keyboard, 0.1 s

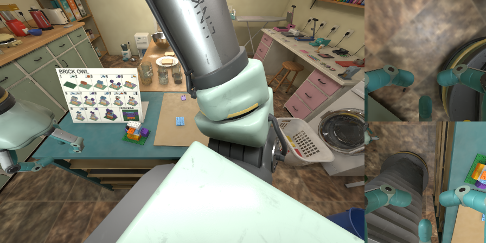R -295 282 138, 0 100 0, 49 0 87, 40, tips 0 -28 133, 24 14 133, -25 14 133. L -396 975 -245, -6 98 20, 20 -19 96, 33, tips 0 25 133, 21 -12 132, -21 -12 132. Base. Head -54 50. Camera 1432, 0 77 64, 100 0 0

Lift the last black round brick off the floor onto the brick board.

R> x1 L> d25 f8 s24 k2 q1 l1
